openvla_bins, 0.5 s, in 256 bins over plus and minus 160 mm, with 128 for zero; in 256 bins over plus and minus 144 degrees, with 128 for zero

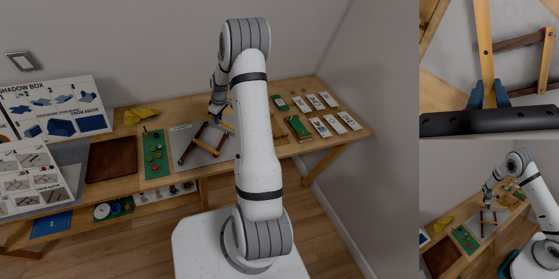R 43 -99 950, 0 60 80, -56 66 -50, 19. Base. Head -14 53. Camera 803, 0 -60 -80

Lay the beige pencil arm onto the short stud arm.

126 144 148 128 128 128 0 128 128 128 128 128
